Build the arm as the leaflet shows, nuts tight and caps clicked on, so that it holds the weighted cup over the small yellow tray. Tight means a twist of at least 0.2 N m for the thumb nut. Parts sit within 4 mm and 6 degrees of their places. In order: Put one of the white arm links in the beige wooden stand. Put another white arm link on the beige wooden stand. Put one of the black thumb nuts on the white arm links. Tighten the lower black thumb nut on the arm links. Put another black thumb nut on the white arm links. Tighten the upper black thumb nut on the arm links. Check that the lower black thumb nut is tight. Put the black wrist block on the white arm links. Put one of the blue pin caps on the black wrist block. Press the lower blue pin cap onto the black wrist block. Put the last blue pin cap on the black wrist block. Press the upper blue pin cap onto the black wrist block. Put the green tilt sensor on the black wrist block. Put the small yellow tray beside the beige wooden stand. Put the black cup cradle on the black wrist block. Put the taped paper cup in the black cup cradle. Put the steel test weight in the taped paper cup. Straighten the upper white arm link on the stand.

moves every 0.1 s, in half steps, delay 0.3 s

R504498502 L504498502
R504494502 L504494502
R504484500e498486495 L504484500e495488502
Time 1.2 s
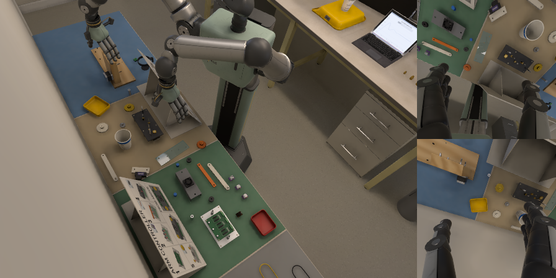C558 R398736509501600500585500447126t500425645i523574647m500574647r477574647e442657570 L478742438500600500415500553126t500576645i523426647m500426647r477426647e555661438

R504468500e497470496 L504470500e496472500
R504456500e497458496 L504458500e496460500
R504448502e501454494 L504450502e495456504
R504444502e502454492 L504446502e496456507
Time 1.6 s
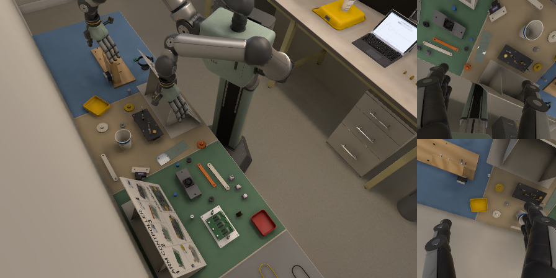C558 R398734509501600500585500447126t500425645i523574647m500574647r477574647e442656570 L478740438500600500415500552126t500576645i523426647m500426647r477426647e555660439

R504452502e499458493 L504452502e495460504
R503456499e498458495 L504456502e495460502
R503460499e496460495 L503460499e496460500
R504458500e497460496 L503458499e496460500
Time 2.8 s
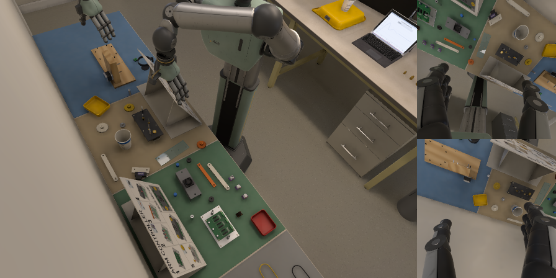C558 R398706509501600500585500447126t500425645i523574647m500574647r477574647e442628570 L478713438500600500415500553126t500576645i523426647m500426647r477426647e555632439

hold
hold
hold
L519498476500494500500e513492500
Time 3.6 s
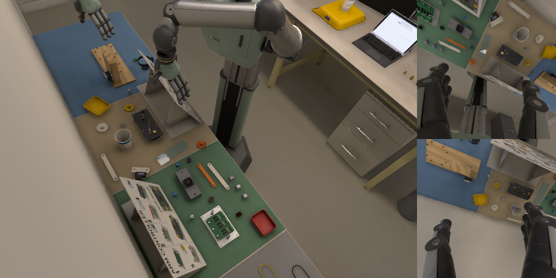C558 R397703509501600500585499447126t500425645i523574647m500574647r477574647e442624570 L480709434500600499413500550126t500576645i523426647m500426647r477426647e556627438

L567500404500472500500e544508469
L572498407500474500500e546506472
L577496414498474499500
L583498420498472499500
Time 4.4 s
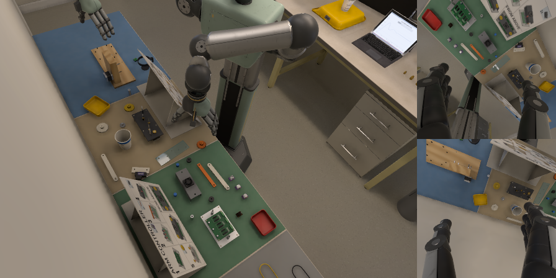C558 R398703509501600500585499447126t500425645i523574647m500574647r477574647e442624570 L509709395500600500401500513126t500576645i523426647m500426647r477426647e578628426

L601500438498474499500
L603498446500474500500
L606498450500474500500
L601498454498474499500e548504498
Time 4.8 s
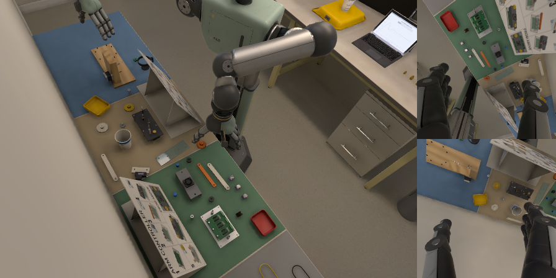C558 R398703508501600500585500447126t500425645i523574647m500574647r477574647e442624570 L529709379500600500400500493126t500576645i523426647m500426647r477426647e591630421

L589500461498478499500e538504502
L570498471500484500500
L548498482500488500500
L524498492
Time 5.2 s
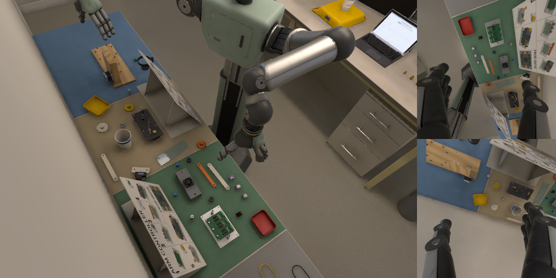C558 R398703508501600500585500447126t500425645i523574647m500574647r477574647e441624570 L551709368500600500403500474126t500576645i523426647m500426647r477426647e604632420

L508498497
hold
hold
hold
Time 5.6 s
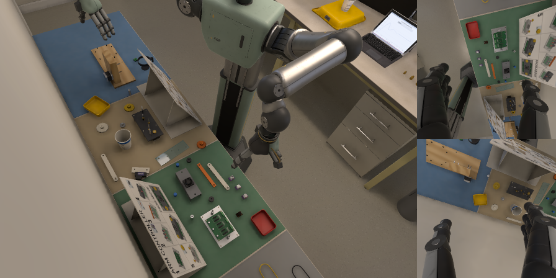C558 R398703508501600500585500447126t500425645i523574647m500574647r477574647e442625570 L559709364499600500406499467126t500576645i523426647m500426647r477426647e610633420

hold
L503498504
L504498505
hold
hold
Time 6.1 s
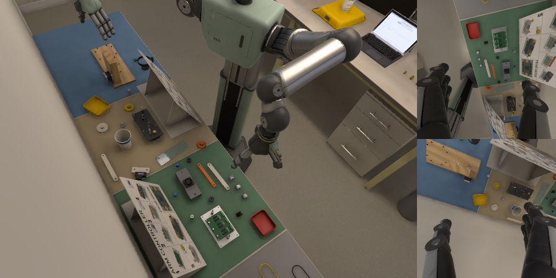C558 R398703508501600500585500447126t500425645i523574647m500574647r477574647e442625570 L559709364500600500406500467126t500576645i523426647m500426647r477426647e610633420

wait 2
R502500505
R500500509498502499500
R497502514496506500500
R494504520494508499500
R493508526495508497500e499510520
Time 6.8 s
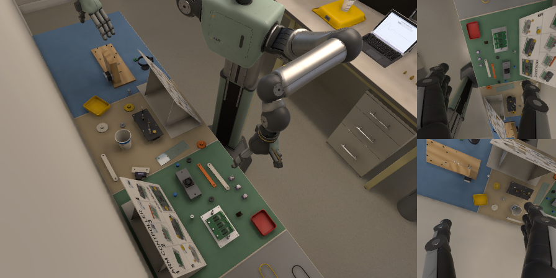C558 R398703509501600500585500447126t500425645i523574647m500574647r477574647e442625570 L559709365500600500406500467126t500576645i523426647m500426647r477426647e610633420

R491510529493510496500e500510522
R491514529491512495500e496516529
R490518531491512495500e493522535
R491522534489514494500e494528537
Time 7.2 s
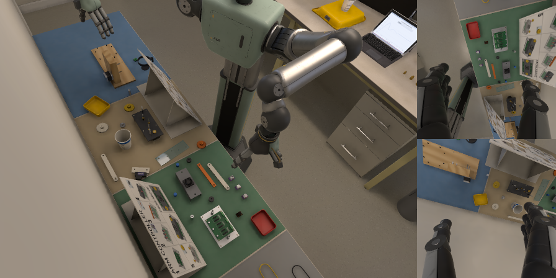C558 R396704512502600497582497443126t500425645i523574647m500574647r477574647e441627575 L559709365500600500406500467126t500576645i523426647m500426647r477426647e610633420

R494528533489514492500e494534542
R497532532487514491500e492538541
R498538529487514491500
R502546522486514488500
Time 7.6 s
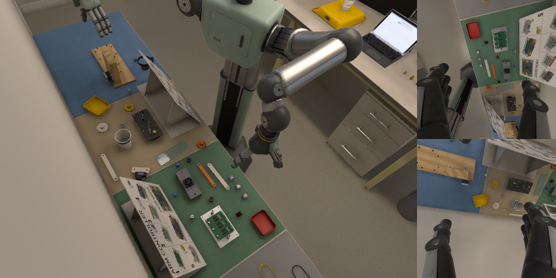C558 R394709518505599489576489436126t500425645i523574647m500574647r477574647e441632584 L559709365500600500406500467126t500576645i523426647m500426647r477426647e610632420

R508550515485514485500
R511556508485512485500
R516558499485510485500
R522560489486510484500e481568524
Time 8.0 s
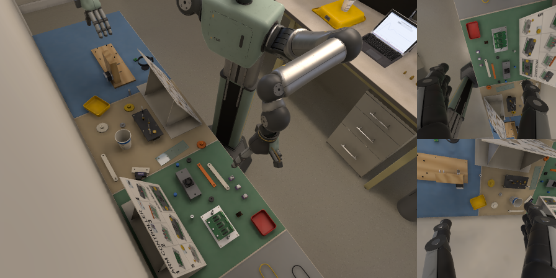C558 R393717524511597478567476430126t500425645i523574647m500574647r477574647e439642594 L559709365500600500406500467126t500576645i523426647m500426647r477426647e610633420

R525562479486508484500e475574516
R528564472488504485500e473576508
R531564467491504484500e474572502
R535564460492502485500e472570492
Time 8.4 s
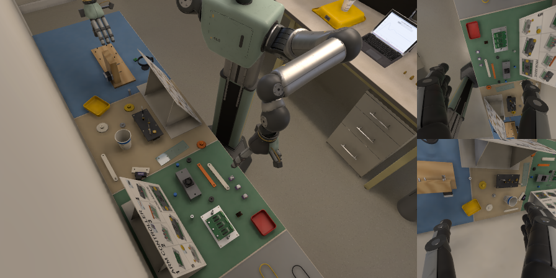C558 R396730523521592466557461428126t500425645i523574647m500574647r477574647e436655601 L559709365500600500406500467126t500576645i523426647m500426647r477426647e610633420

R538560454494500486500e470572484
R540554451496498486500e469566477
R541550447499496488500e467558469
R542548445503494490500e464554456
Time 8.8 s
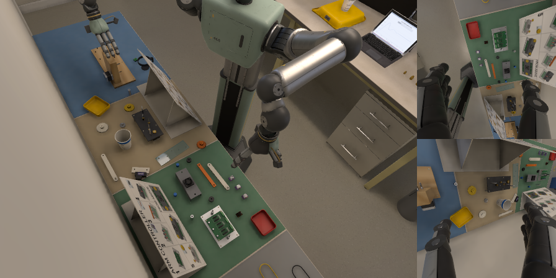C558 R402744515531586458550448430126t500425645i523574647m500574647r477574647e431671602 L559709365500600500406500467126t500576645i523426647m500426647r477426647e610633420

R544542442504492493500e465544450
R543536444505490496500e467534446
R541530447507490499500e473528445
R538526450508488502500e472520442
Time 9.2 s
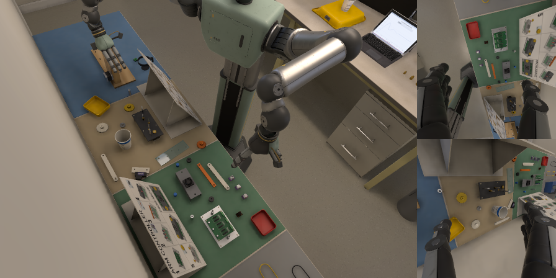C558 R410754506539582458547444432126t500425645i523574647m500574647r477574647e424684596 L559709365500600500406500467126t500576645i523426647m500426647r477426647e610632420

R534520452509488505500e472508438
R530514457509488509500e475496437 Le495498497
R524510463511488510500e478490439
R517506468510488512500e482484441
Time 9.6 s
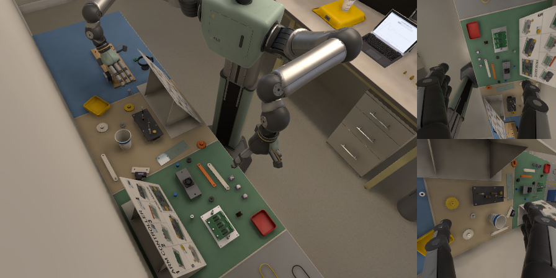C558 R419763492544583467551446433126t500425645i523574647m500574647r477574647e417690584 L559709365500600500406500467126t500576645i523426647m500426647r477426647e610632420

R510502473510490515500e485476442 Le494500499
R502500479511490517500e486470445
R495496484511492517500e490466450
R490492488510494519500e495464454
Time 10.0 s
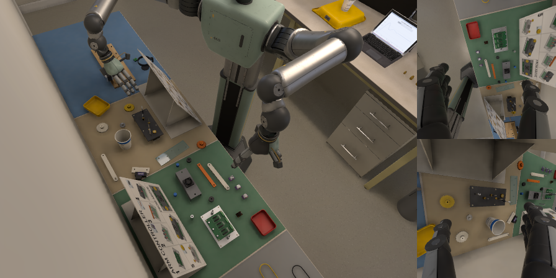C558 R423766485541588475559454434126t500425645i523574647m500574647r477574647e413688572 L559709365500600500406500467126t500576645i523426647m500426647r477426647e610632420

R486490493510494519500e497460453
R482488495510494519500e498460461
R479486498509496521500e501462464
R477484501508498520500e504464466
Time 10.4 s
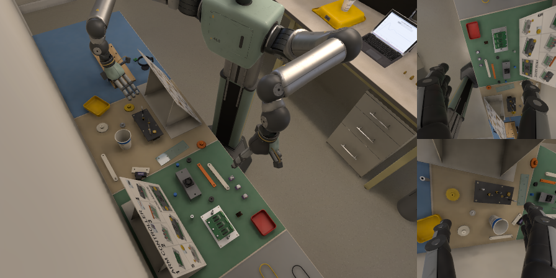C558 R422766480530595486570469435126t500425645i523574647m500574647r477574647e411681562 L559709365500600500406500467126t500576645i523426647m500426647r477426647e610632421

R477482501507500517500e505462473
R476482503508500515500e505466478
R478484504506500514500e506470476
R481486506504500514500e507472479
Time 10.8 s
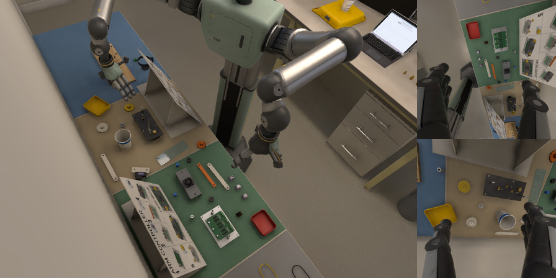C558 R418764479518598493575482436126t500425645i523574647m500574647r477574647e411673555 L559709365500600500406500467126t500576645i523426647m500426647r477426647e610632421

R484486505503500511500e506476485
R487488507504500509500e504484488
R491490504503500506500e503488490
R496494503e502492492
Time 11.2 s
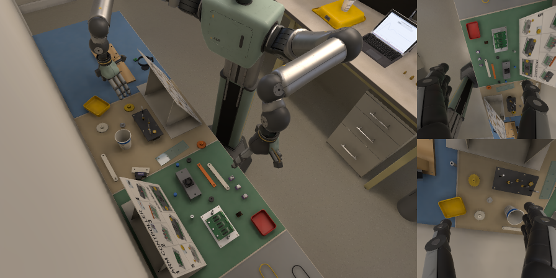C558 R411760480505600498576495435126t500425645i523574647m500574647r477574647e412666552 L559709365500600500406500467126t500576645i523426647m500426647r477426647e610632421

R499496502501500503500
hold
hold
hold
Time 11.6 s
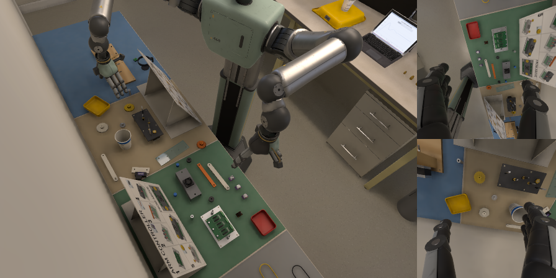C558 R409759481501600500576499435126t500425645i523574647m500574647r477574647e413663551 L559709365500600500406500467126t500576645i523426647m500426647r477426647e610632421

hold
hold
R504496502
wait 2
R492482494496470503500
R479468484495440504500t500504500i500496500m500496500r500496500
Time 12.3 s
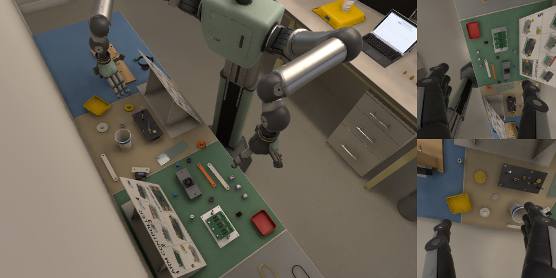C558 R409758481500600501576500435126t500425645i523574647m500574647r477574647e413663551 L559709365500600500406500467126t500576645i523426647m500426647r477426647e610632421

R475460482496430507500t500507500i500493500m500493500r500493500
R476460481497428510500t500510500i500490500m500490500r500490500e508472489
R478460482497430510500t500510500i500490500m500490500r500490500e510470489
R480458483497430510500t500509500i500489500m500489500r500489500e510474489
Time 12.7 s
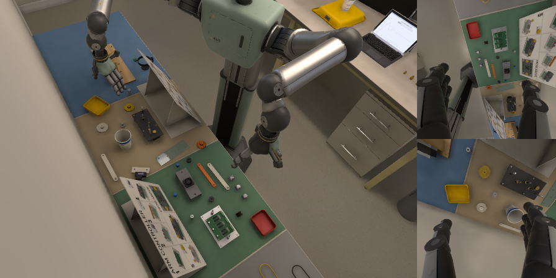C558 R405754478498600498591501459126t500427645i523571647m500571647r477571647e414662551 L559709365500600500406500467126t500576645i523426647m500426647r477426647e610632421

R480456483499430511500t500507500i500496500m500496500r500496500
R482458483500432509500t500506499i500496499m500496499r500496499
R486466488500444509500t500501500i500501500m500501500r500501500
R490476493499460506500t500502501i500496500m500496500r500496500
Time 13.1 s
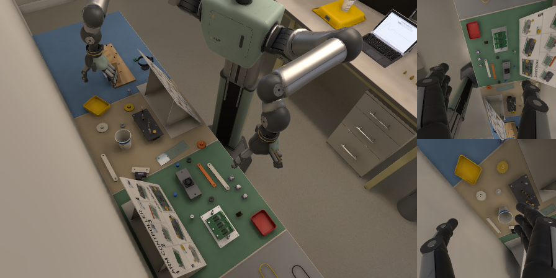C558 R400745474493600494599507512103t500438646i523559647m500559647r477559647e416656550 L559709365500600500406500467126t500576645i523426647m500426647r477426647e610632421

R497486496500478504500t500497500i500499500m500499500r500499500
R500494500t500501499i500497500m500497500r500497500
Rt500503500
Rt500514501i500494501m500494501r500494501
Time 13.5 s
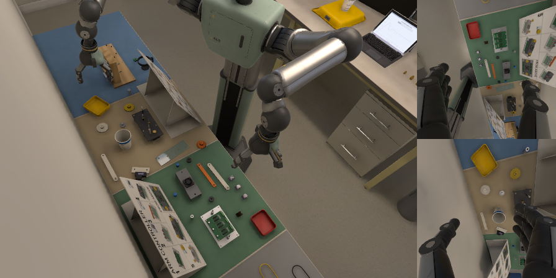C558 R397739471491599491588512547098t500441646i523557647m500557647r477557647e417653550 L559709365500600500406500467126t500576645i523426647m500426647r477426647e610632421

Rt500502500i500499500m500499500r500499500
Rt500504500i500498500m500498500r500498500 B493499494
Rt500497498i500502499m500502499r500502499 B481496484
Rt500498499 B467494472
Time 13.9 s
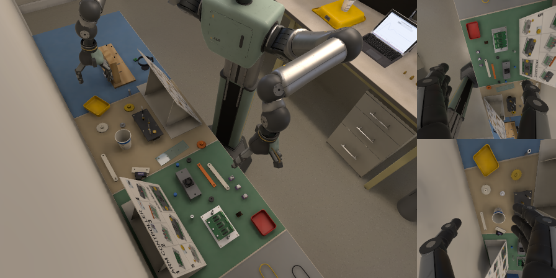C558 R397739471491599491587513548089t500446646i523553647m500553647r477553647e417653549 L559709365500600500406500467126t500576645i523426647m500426647r477426647e610632421

B456493463
Ri500501500m500501500r500501500 B446491455
Rt500499500 B440490450
B439490449
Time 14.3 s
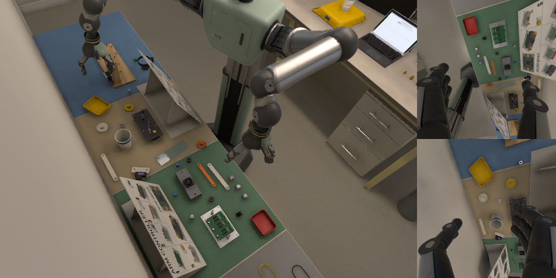C558 R397740483490599492589512544091t500445645i523554647m500554647r477554647e421653563 L554711369500600501404500472126t500576645i523426647m500426647r477426647e609632426

B440491449
B445492453
B452493459
B462494468
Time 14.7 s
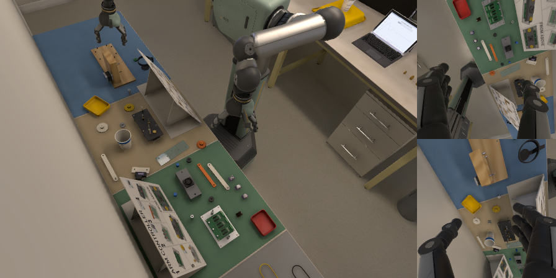C558 R404739539489599492595513529093t500444645i523555646m500555646r477555646e437653606 L540708401500600499401499488126t500576645i523426647m500426647r477426647e603632442

B474495478
B488498490
hold
hold
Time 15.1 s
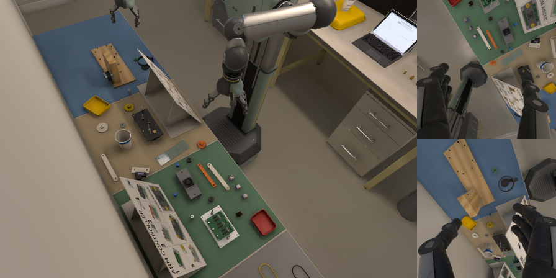C558 R414739573488599494598513518093t500444645i523555646m500555646r477555646e456653638 L534709421500600499400500499126t500576645i523426647m500426647r477426647e599632456

hold
hold
hold
hold
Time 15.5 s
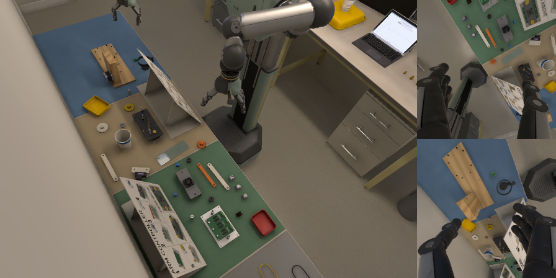C558 R414739574488599494598512517093t500444645i523555646m500555646r477555646e459653642 L532710421500600500400500500126t500576645i523426647m500426647r477426647e599632458

hold
hold
hold
R503534494506464501500e487520490
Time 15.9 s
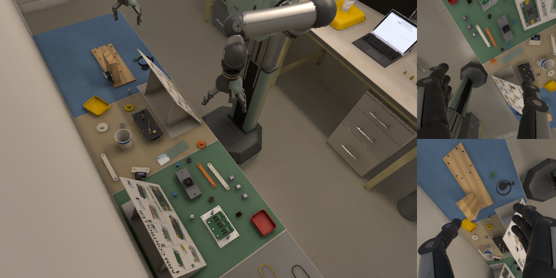C558 R415739576488599494598513517093t500444645i523555647m500555647r477555646e459653643 L534709422499600499400499500126t500576645i523426647m500426647r477426647e600632458

R509566495510430500500e478540486
R512580498510418500500e474550482 L505496505
R514580498510416500500e476550482 L503496505
R516584499508414499500e480548485
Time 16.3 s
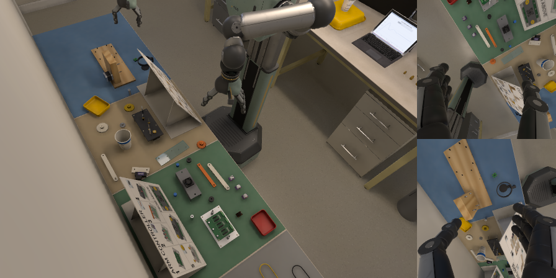C558 R415744574489599495593512535093t500444645i523555647m500555647r477555646e458654642 L533710421500600500400500500126t500576645i523426647m500426647r477426647e600632458

R518582501508416499500e482546483
R522582503507416497500e484552487
R523582508507416497500e486556496
R526582512504416499500e489552492
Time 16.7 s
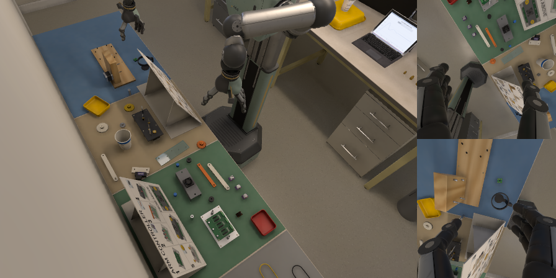C558 R417760574493600497561507579093t500444645i523555647m500555647r477555646e453665640 L533709422499600500400499500126t500576645i523426647m500426647r477426647e600632458

R528582514505416497500e491550493
R530584517505416497500e493546495
R529586519503422496500e495552495
R522572514502450498500
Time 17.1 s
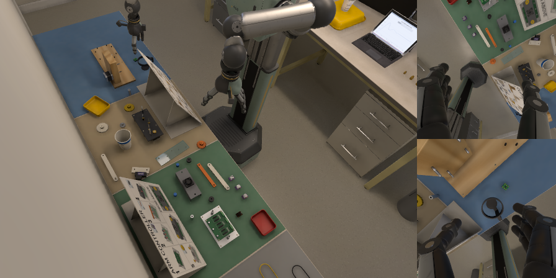C558 R422781575497600499494501600093t500444645i523555647m500555647r477555646e451676639 L533709422500600500400500500126t500576645i523426647m500426647r477426647e600632458

R511554508500478500500
R504528501
R502508500500500500500
hold
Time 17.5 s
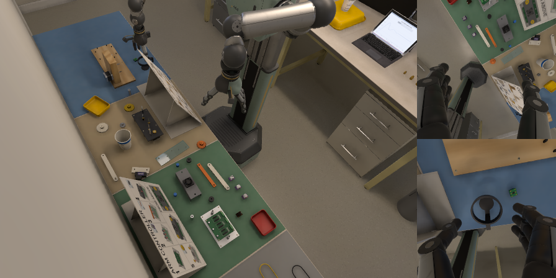C558 R427798578500600500450500586093t500444645i523555647m500555647r477555646e449686638 L533709422500600500400500500126t500576645i523426647m500426647r477426647e600632458

hold
R505504505
R507512509500502500500
R507522509500504498500
